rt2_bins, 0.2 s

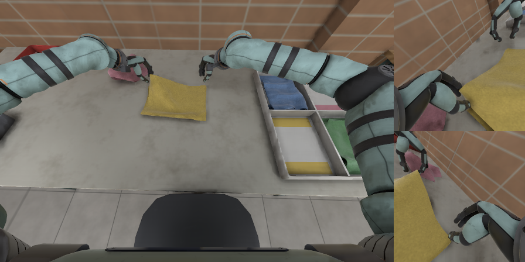R 646 -27 64, -1 25 -97, 93 36 8, 20, tips 13 23 104, 18 55 105, 3 56 105. L 646 202 60, -1 -25 -97, -93 35 -9, 20, tips 13 -23 105, 18 -56 105, 3 -55 105. Base. Head 0 49. Camera 193 1 449, 46 0 -89, 0 -100 0

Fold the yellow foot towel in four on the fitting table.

0 116 122 134 123 127 151 172 128 125 128 128 131 128 128 131 128 128 128 135 134 127 103 174 128 131 128 128 126 128 128 125 128 128 128 128 128 128
